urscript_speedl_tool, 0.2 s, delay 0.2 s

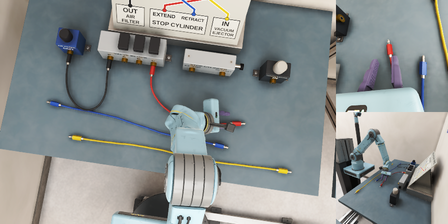R 190 1059 110, 78 62 1, 1 0 -100, 30. Camera 1105, 0 99 14, 100 0 0

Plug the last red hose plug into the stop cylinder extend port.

speedl(in_tool([0.002, 0.001, -0.002, -0.02, 0.00, 0.01]), a=5)
rq_move(147)
